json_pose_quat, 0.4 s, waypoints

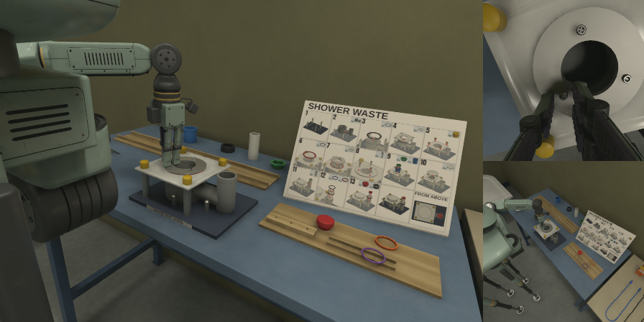R 543 109 970, 0 0 -100, -30 -95 0, 20. Base. Camera 40 -398 1252, 81 46 -37, 52 -85 7
{"arm": {"position": [0.543, 0.109, 0.970], "rotation": [0.001, -0.989, 0.151, 0.000], "gripper": 0.020}, "base": [0.000, 0.000, 0.000]}

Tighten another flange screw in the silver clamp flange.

{"arm": {"position": [0.544, 0.103, 0.970], "rotation": [0.001, -0.955, -0.298, 0.000]}}
